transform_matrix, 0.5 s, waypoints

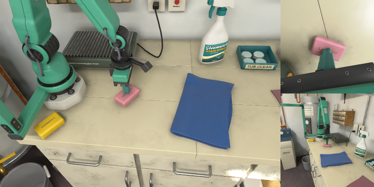R 256 -4 920, -2 0 -100, -2 -100 0, 0. Camera 409 -508 1465, -14 66 -74, 99 13 -7
matrix: 1.000 -0.018 -0.018 0.256 -0.018 -1.000 0.000 -0.004 -0.018 0.000 -1.000 0.920; gripper: 0.000

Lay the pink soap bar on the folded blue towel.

matrix: 1.000 -0.011 -0.002 0.272 -0.011 -1.000 -0.001 0.000 -0.002 0.001 -1.000 0.918
